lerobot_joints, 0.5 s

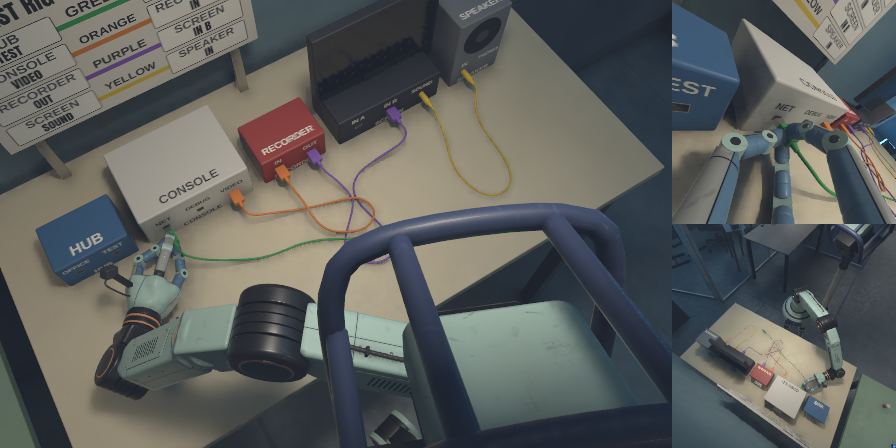R joints -43 61 70 93 -85 40, 581 247 43, 66 -72 -22, -71 -70 13, 5, tips 0 -6 143, 12 4 145, -13 4 146. Torso joints 230. Base. Camera 11 304 1113, 34 -26 -90, -65 -76 -2
{"j1.pos": -42.6, "j2.pos": 60.7, "j3.pos": 70.3, "j4.pos": 93.4, "j5.pos": -85.2, "j6.pos": 40.5, "grip.pos": 4, "thumb_x.pos": 0.0, "thumb_y.pos": -5.7, "thumb_z.pos": 142.9, "index_x.pos": 12.3, "index_y.pos": 3.8, "index_z.pos": 145.3, "middle_x.pos": -12.7, "middle_y.pos": 4.4, "middle_z.pos": 145.5, "t1.pos": 230.0, "forward.pos": 0.0, "left.pos": 0.0, "turn_left.pos": 0.0}

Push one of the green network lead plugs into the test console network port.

{"j1.pos": -42.2, "j2.pos": 61.6, "j3.pos": 68.4, "j4.pos": 93.6, "j5.pos": -85.2, "j6.pos": 39.5, "grip.pos": 0, "thumb_x.pos": 0.0, "thumb_y.pos": -3.3, "thumb_z.pos": 141.6, "index_x.pos": -1.0, "index_y.pos": 1.4, "index_z.pos": 139.1, "middle_x.pos": 1.4, "middle_y.pos": 2.4, "middle_z.pos": 138.5, "t1.pos": 230.0, "forward.pos": 0.1, "left.pos": 0.0, "turn_left.pos": 0.0}
